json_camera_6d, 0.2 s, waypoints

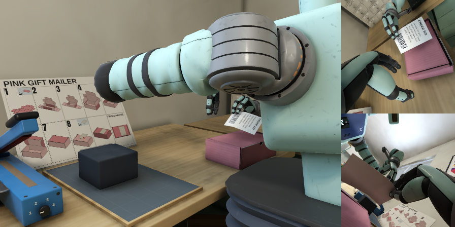R 233 -3 1006, -69 50 -52, -28 -85 -44, 0, tips 14 35 104, 19 43 104, 4 43 105. L 127 -7 883, -5 100 5, -37 3 -93, 54, tips 13 -6 104, 18 -73 105, 3 -73 105. Base. Camera 1118, 1 -98 -17
{"right": {"position": [0.233, -0.003, 1.006], "rotation": [0.663, 0.160, -0.731, -0.284, -0.850, -0.444], "gripper": 0.000, "thumb": [0.014, 0.035, 0.104], "index": [0.019, 0.043, 0.104], "middle": [0.004, 0.043, 0.105]}, "left": {"position": [0.127, -0.007, 0.883], "rotation": [0.928, 0.067, -0.367, -0.369, 0.030, -0.929], "gripper": 0.054, "thumb": [0.013, -0.006, 0.104], "index": [0.018, -0.073, 0.105], "middle": [0.003, -0.073, 0.105]}, "base": [0.000, 0.000, 0.000]}

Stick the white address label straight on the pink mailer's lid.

{"right": {"position": [0.254, 0.000, 1.015], "rotation": [0.665, 0.165, -0.728, -0.279, -0.850, -0.447], "gripper": 0.000, "thumb": [0.016, 0.050, 0.098], "index": [0.017, 0.034, 0.101], "middle": [0.004, 0.037, 0.102]}, "left": {"position": [0.151, -0.002, 0.898], "rotation": [0.914, 0.080, -0.397, -0.400, 0.023, -0.916], "gripper": 0.054, "thumb": [0.013, -0.007, 0.104], "index": [0.018, -0.073, 0.105], "middle": [0.003, -0.073, 0.105]}, "base": [0.000, 0.000, 0.000]}
